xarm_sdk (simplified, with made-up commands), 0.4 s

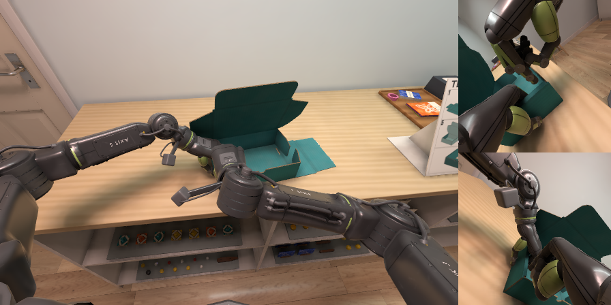R 440 106 951, 37 8 -93, 85 37 37, 0, tips 21 45 81, 17 48 124, 6 43 75, -10 40 66, -22 39 60. L 486 138 877, 1 -12 -99, -29 95 -12, 4, tips 15 -38 124, 22 -59 126, 4 -57 125, -12 -54 122, -27 -54 109. Base. Head 12 46. Camera 102 18 1381, 68 14 -72, 20 -98 0
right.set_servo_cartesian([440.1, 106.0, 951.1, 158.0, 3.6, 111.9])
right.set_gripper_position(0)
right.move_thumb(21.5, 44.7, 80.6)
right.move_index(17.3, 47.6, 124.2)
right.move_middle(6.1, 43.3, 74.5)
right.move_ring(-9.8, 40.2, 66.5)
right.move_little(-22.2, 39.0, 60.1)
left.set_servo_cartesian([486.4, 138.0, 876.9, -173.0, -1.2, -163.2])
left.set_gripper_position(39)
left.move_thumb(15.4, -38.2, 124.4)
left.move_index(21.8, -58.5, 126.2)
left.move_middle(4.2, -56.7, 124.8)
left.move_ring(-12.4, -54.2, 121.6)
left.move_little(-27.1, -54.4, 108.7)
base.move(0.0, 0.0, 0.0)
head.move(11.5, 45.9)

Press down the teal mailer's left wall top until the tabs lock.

right.set_servo_cartesian([440.1, 106.8, 946.0, 158.0, 3.6, 111.9])
right.move_thumb(21.4, 44.5, 80.6)
right.move_index(17.4, 47.4, 123.9)
right.move_middle(6.1, 43.2, 74.5)
right.move_ring(-9.8, 40.2, 66.4)
right.move_little(-22.4, 39.1, 60.2)
left.set_servo_cartesian([486.5, 138.0, 877.2, -173.0, -1.2, -163.2])
left.set_gripper_position(0)
left.move_thumb(17.1, -54.6, 118.4)
left.move_index(20.7, -47.7, 122.6)
left.move_middle(4.0, -54.2, 123.8)
left.move_ring(-12.4, -52.3, 120.5)
left.move_little(-27.9, -54.3, 108.6)
base.move(0.0, -0.1, 0.0)
